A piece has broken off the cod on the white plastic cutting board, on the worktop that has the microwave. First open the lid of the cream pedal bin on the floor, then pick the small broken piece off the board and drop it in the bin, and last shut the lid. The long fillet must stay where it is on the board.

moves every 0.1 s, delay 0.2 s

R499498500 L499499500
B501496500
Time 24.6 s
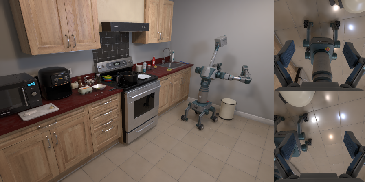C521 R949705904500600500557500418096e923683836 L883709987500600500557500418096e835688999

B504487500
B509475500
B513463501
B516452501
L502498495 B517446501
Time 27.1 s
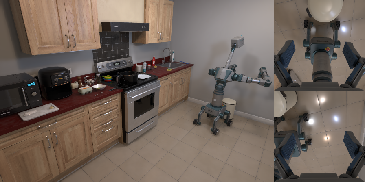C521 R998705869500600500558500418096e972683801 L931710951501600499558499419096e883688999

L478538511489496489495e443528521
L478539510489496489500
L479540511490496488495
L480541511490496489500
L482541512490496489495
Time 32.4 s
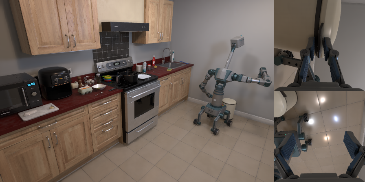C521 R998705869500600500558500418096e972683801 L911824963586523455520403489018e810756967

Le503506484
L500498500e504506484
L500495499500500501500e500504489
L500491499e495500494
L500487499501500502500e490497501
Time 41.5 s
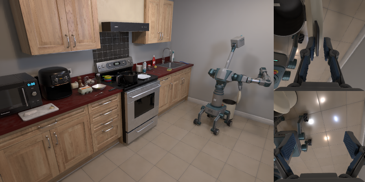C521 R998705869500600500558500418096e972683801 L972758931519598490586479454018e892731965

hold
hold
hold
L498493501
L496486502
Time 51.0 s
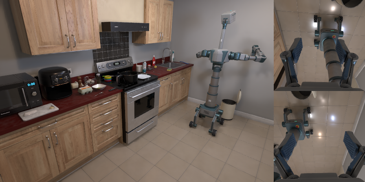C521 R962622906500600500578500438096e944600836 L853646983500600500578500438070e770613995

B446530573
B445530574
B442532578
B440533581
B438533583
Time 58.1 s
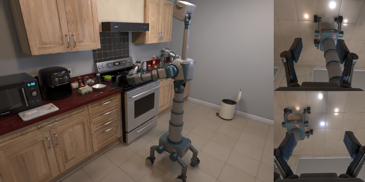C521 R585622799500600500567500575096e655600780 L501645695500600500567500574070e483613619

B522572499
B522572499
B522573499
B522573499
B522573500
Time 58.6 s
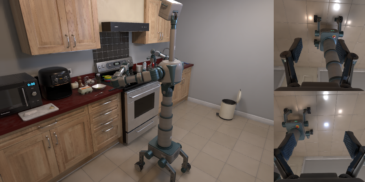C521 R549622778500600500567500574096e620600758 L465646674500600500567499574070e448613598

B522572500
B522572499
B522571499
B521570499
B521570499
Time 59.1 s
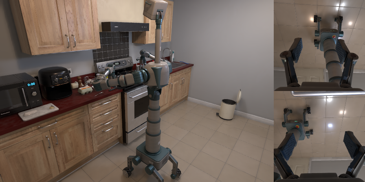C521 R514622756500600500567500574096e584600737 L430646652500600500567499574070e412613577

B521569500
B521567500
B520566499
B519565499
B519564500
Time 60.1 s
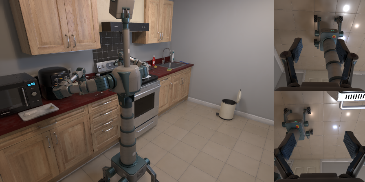C521 R447622716500600500567500574096e515600695 L362646612500600500567499574070e342613536

B516552499
B515550499
B514547500
B513544500
B512541499
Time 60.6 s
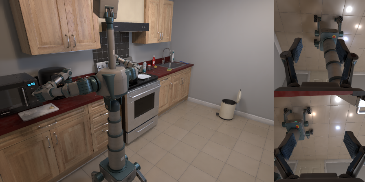C521 R424622702500600500568500574096e495600682 L339646599500600500568499574070e321613524

B512539499
B511536500
B510533500
B509530500
B509527500
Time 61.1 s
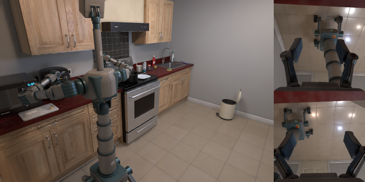C521 R404622690500600500568500574096e475600670 L319646587500600500568499574070e301613512

B507524500
B506521500
B506518500
B505515500
B503512500
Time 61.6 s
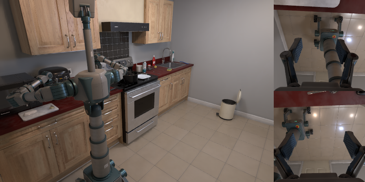C521 R390622682500600500568500574096e460600662 L305646579501600501568499574070e286613504

B502508499
B502505499
hold
hold
hold
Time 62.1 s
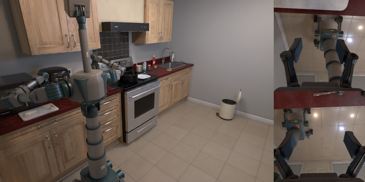C521 R386622679500600500568500574096e457600660 L301646576500600501568499573070e283613502

hold
hold
hold
hold
L494504509e500493509
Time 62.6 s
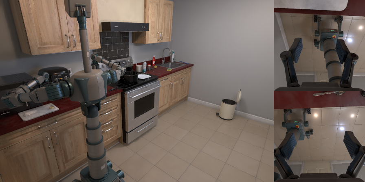C521 R386622680500600500568500574096e457600660 L301646577500600500568500573070e283613502

L489510521e499485514
L487512525e501487520
L488513525e503494520
L489515524
L490518522
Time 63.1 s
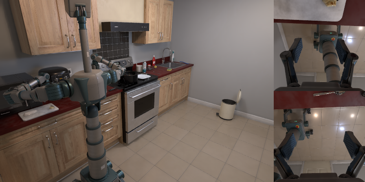C521 R386622680500600500568500574096e457600660 L297650586501600500568500574070e283608507

L490521520
L490523517
L491525514
L494525511
L497516506
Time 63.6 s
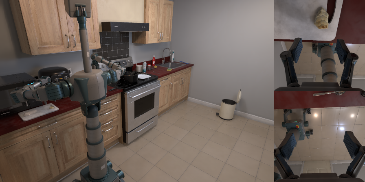C521 R386622680500600500568500574096e457600660 L292662598501600500568500573070e286611517

hold
L500499498
hold
hold
hold
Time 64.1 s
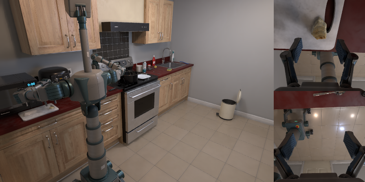C521 R386622680500600500568500574096e457600660 L290668601500600500568500573070e288614520

L497506501500496500494
L494514503499493501488
L495517503500495501500
L497516502
L499513500
L500508499500500500500
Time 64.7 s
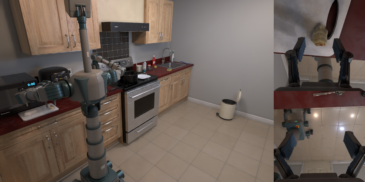C521 R386622680500600500568500574096e457600660 L288674602500600500563500578058e290618522

L500504498
L500502498
hold
hold
L500497497500500500496
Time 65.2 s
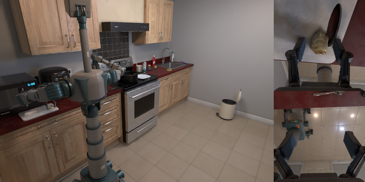C521 R386622680500600500568500574096e457600660 L288678603500600500563500578058e290619522

L500495497500500500489
hold
L500497498
L500498498500500500495
hold
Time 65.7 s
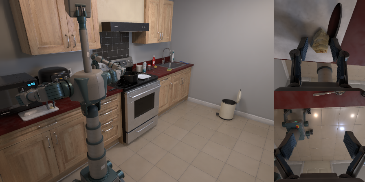C521 R386622680500600500568500574096e457600660 L288677602500600500563500578047e290619522

L500498499500500500496
hold
hold
hold
L500499498500500500496
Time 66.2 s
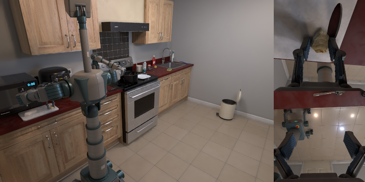C521 R386622680500600500568500574096e457600660 L288677602500600499563501578038e290619522

hold
hold
hold
L501498499
hold
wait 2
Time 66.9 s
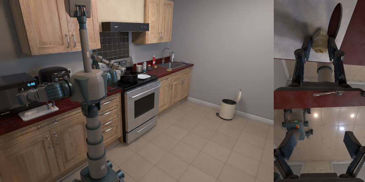C521 R386622680500600500568500574096e457600660 L288677602500600499563501578034e290619522

L500499498501500500497
hold
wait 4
L500497499
L500495499
L500492499
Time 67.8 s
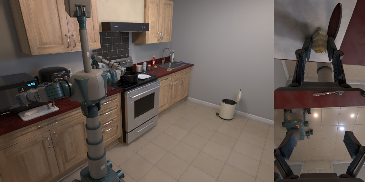C521 R386622680500600500568500574096e457600660 L288677602500600500563500578032e290619522

L501490498
L501488498
L501488499
L500488499
L500489499e499492504
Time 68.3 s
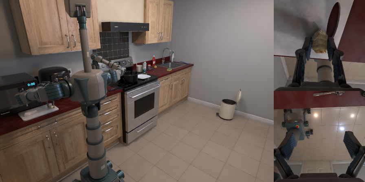C521 R386622680500600500568500574096e457600660 L288674602500600500563500578032e289617521

hold
L500497498
hold
L500498498
hold
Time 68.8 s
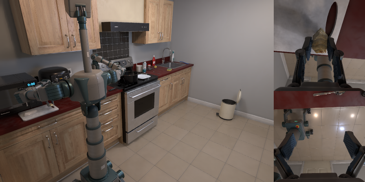C521 R386622680500600500568500574096e457600660 L288670602500600500563500578032e289615522

hold
L502489495
L504479491500501500500
L507476488
L510478487500501500500
L512481485
L513484484499501499500
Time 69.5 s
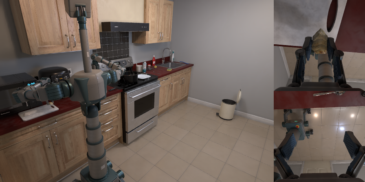C521 R386622680500600500568500574096e457600660 L289663600500600500563500577032e287612519

L513486482499501499500
L514488481500502500500
L514489480
L514490479
L515491479499501499500
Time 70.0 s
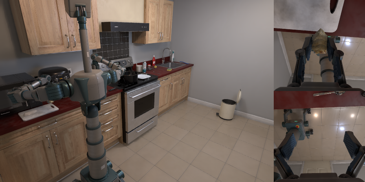C521 R386622680500600500568500574096e457600660 L296655591499600500565500576032e284610512

L516493479
L517495479500501499500e497496487
L517495478500502500500e497497486
L516495478
L514496479499501499500
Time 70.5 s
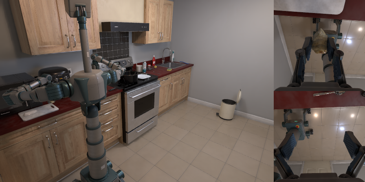C521 R386622680500600500568500574096e457600660 L304651580500600500566500575032e282609504

L509498487
hold
hold
hold
L500498498
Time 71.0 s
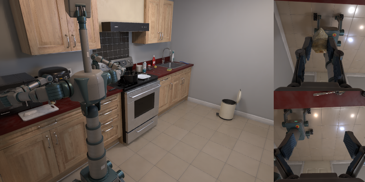C521 R386622680500600500568500574096e457600660 L310650573500600500568500573032e282609499

B500498500
B499495500
B498492500
B497489500
B496485500
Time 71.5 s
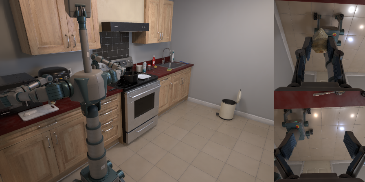C521 R387622680500600500568500574096e458600660 L310650573500600500568500573032e282609500

B495482500
B494479500
B493476500
B493473500
B492469500
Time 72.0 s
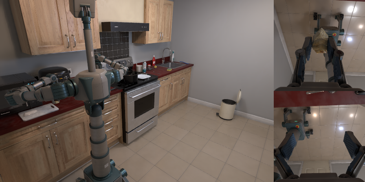C521 R395622685500600500568500574096e468600666 L319650578500600500568500573032e292609506

B491467500
B490464500
B490461499
B489457499
B488455500
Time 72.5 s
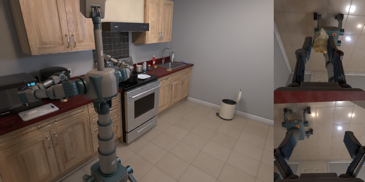C521 R411622695500600500568500574096e484600677 L335650588500600500568500573032e309609517

B487453500
B487451500
B486448500
B485446500
B484443499
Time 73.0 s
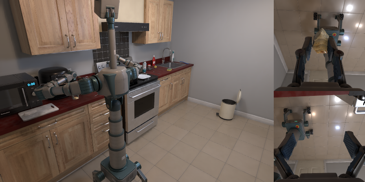C521 R431622708500600500568500573096e502600688 L355650601500600500568500573032e327609528

B484441499
B484439500
B484437500
B483436500
B482434500
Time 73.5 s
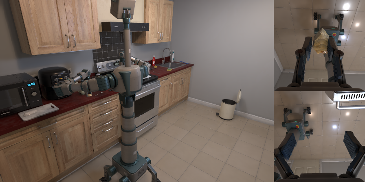C521 R459622725500600500568500573096e530600705 L382650618500600500568500573032e354609545

B482433499
B482432499
B481431500
B481428500
B481429500
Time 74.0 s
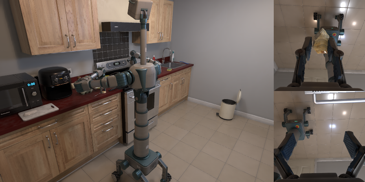C521 R491622745500600500568500573096e561600725 L414650638500600500568500573032e386609565

B481428500
B480427499
B480427499
B480426500
B481426500
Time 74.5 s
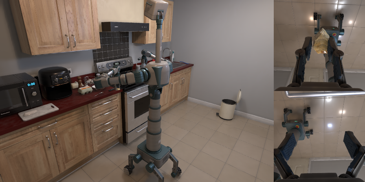C521 R526622767500600500568500573096e596600747 L449650660500600500568500573032e420609587

B480426499
B480428499
B480426500
B481426500
B481428500
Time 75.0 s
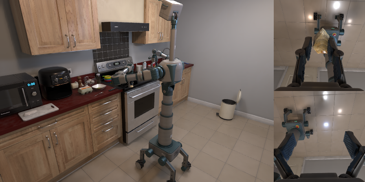C521 R565622791500600500568500573096e639600773 L488650685500600500568500573032e463609614

B481429500
B481429499
B482431499
B482432500
B482433500
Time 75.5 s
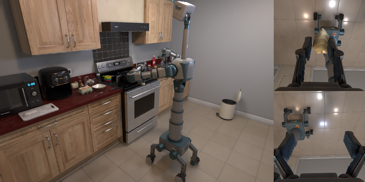C521 R597622811500600500568500573096e667600790 L519650704500600499568500573032e490609631

B482434500
L500499498 B482436500
B483438499
B484439499
B485442500
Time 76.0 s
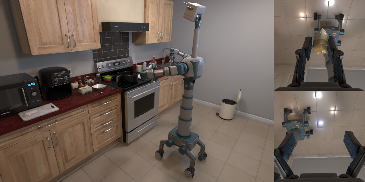C521 R632622833500600500568500573096e705600814 L555650726500600499569500573032e528609655

B485444500
B485445500
B486448500
B487451499
B487453499
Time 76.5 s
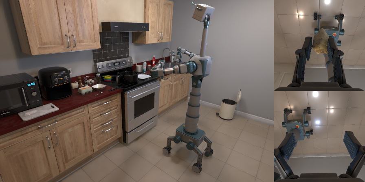C521 R659622850500600500568500573096e732600830 L582650743500600499569500573032e555609671

B488456500
B489459500
B490461500
B490464500
B491467500
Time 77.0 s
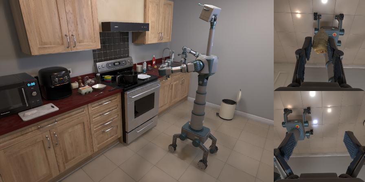C521 R681622863500600500569500573096e753600843 L604650757500600499569501573032e576609684

B492470500
B493473500
B494476500
B495479500
B495482500
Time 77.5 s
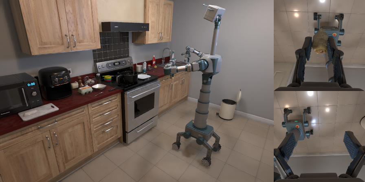C521 R695622871500600500569500573096e765600850 L617650765500600499569500573032e588609691

B496486499
B497489500
B498493500
B499496500
hold
